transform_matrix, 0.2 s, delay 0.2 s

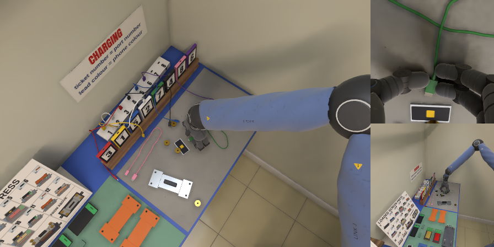R 315 -926 825, 1 0 -100, -43 90 -1, 7, tips 0 -16 158, 15 13 159, -15 15 160. Base. Camera 427 -610 1880, -8 -35 -94, -98 19 1
matrix: -0.903 -0.430 0.011 0.315 -0.430 0.903 -0.004 -0.926 -0.008 -0.008 -1.000 0.825; gripper: 0.007; thumb: 0.000 -0.016 0.158; index: 0.015 0.013 0.159; middle: -0.015 0.015 0.160
base: 0.000 0.000 0.000

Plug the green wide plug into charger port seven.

matrix: -0.902 -0.431 0.011 0.315 -0.431 0.902 -0.004 -0.926 -0.008 -0.009 -1.000 0.825; gripper: 0.011; thumb: 0.000 -0.019 0.158; index: 0.015 0.018 0.160; middle: -0.015 0.017 0.160
